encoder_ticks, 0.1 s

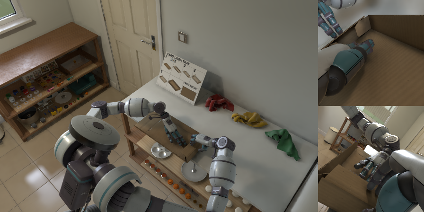R joints 82 51 -38 97 117 -77 -61, 701 -194 870, -1 37 -93, -4 93 37, 41, tips 21 28 153, 30 89 154, 6 89 154. L joints 96 41 -69 97 107 -61 -55, 699 26 764, -1 -20 -98, 12 97 -20, 36, tips 73 -128 92, 38 -178 119, 6 -190 126. Torso joints 307. Base. Camera -144 -809 2293, 47 53 -71, 71 -70 -6
2981,2627,1611,3147,3375,1173,1358,41,21,28,153,30,89,154,6,89,154,3144,2518,1262,3150,3265,1353,1421,36,73,-128,92,38,-178,119,6,-190,126,307,0,0,2048

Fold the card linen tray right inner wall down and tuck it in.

2981,2625,1607,3142,3371,1168,1355,41,21,28,153,30,89,155,6,89,156,3160,2510,1241,3145,3236,1338,1448,21,73,-128,92,38,-177,120,6,-173,143,306,0,0,2048
